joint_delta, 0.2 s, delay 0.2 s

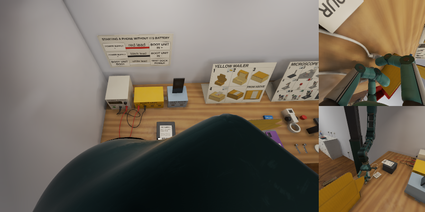R joints 107 8 69 11 -78 3, -8 -411 9, -10 -63 -77, -40 -68 61, 27, tips 0 29 105, 15 9 135, -16 9 137. Torso joints 784. Base. Head -42 62. Camera 77 -42 900, 35 -31 -88, -67 -74 0

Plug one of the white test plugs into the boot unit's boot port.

R524504472563518451501t500499498i500500501m499500500 B500500500 E501500
